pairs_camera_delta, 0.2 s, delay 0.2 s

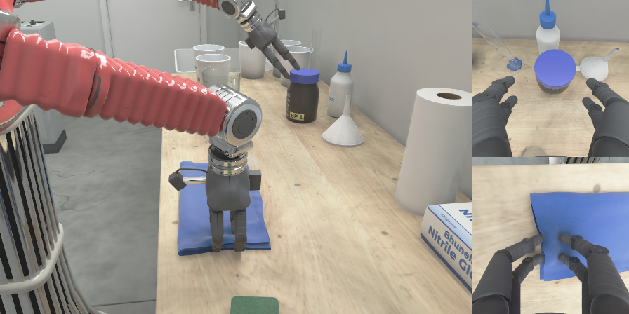R -17 138 714, -3 84 54, -11 -54 83, 25, tips 18 -19 147, 18 22 146, -18 21 147, -18 -20 146. L 146 -273 1220, 63 65 43, 15 43 -89, 114, tips 18 65 146, 18 -65 147, -18 -65 147, -18 65 146. Camera 1353, 1 -90 -44

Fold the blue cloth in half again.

R: position x=+0 y=+1 z=+0 rotation rx=+0.0 ry=+0.0 rz=+0.1 grip=-13 thumb thumb_x=+0 thumb_y=+8 thumb_z=+0 index index_x=+0 index_y=-7 index_z=+0 middle middle_x=+0 middle_y=-8 middle_z=+0 ring ring_x=+0 ring_y=+7 ring_z=+0 | L: position x=+0 y=+0 z=+0 grip=+1 index index_x=+0 index_y=+0 index_z=+0 middle middle_x=+0 middle_y=+0 middle_z=+0 ring ring_x=+0 ring_y=+0 ring_z=+0
